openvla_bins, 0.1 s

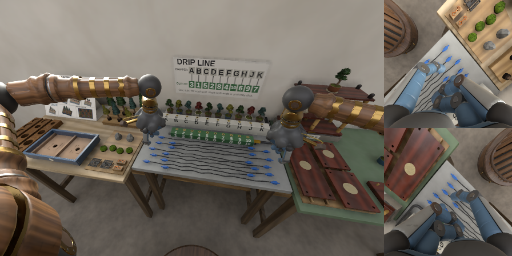R 386 118 647, 19 74 64, -96 1 27, 0, tips 0 32 123, 22 0 179, 0 -31 67, -22 0 179. L -204 49 721, -19 70 69, -97 -22 -4, 0, tips 0 -33 125, 22 0 179, 0 29 67, -22 0 179. Base. Camera 700, 0 -73 -68

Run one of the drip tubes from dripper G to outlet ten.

129 141 130 127 136 119 0 128 128 130 128 128 128 128 128 128 128 128 128 137 142 129 129 118 138 0 128 128 128 128 128 128 128 128 128 128 128 128 128 128 128
